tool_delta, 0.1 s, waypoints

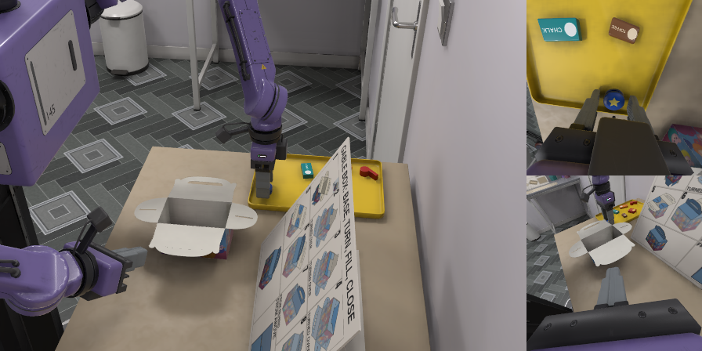R -203 696 724, 46 50 73, 85 0 -53, 0. L 4 812 1073, 0 100 0, -13 0 -99, 50. Base. Camera 837, 0 59 81, 100 0 0

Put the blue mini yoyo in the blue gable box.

R500501500500500500501 L500500506500501500500 B499500500
